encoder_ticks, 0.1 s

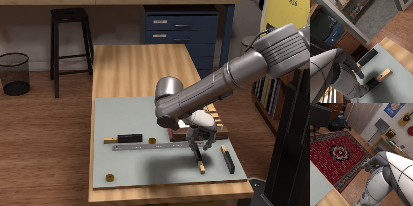R joints 77 74 -29 95 -102 101 -147, 595 -318 503, 0 0 -100, 100 0 0, 104, tips 9 -10 133, 25 112 135, 7 113 135, -11 113 131. L joints 87 45 -117 79 -49 81 14, 516 190 66, -5 -16 -99, 96 -27 0, 8, tips 16 -33 134, 16 -69 136, 6 -47 80, -11 -44 71. Torso joints 795. Camera 1038 1061 810, -33 -79 -51, -93 37 3
2928,2895,1723,3123,893,3195,378,104,9,-10,133,25,112,135,7,113,135,-11,113,131,3042,2560,720,2952,1491,2968,2209,8,16,-33,134,16,-69,136,6,-47,80,-11,-44,71,795

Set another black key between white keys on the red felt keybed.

2926,2895,1723,3124,893,3193,379,104,9,-10,133,25,112,135,7,113,135,-11,113,131,3039,2555,708,2948,1497,2954,2203,8,15,-34,134,16,-68,136,7,-47,79,-11,-44,71,796
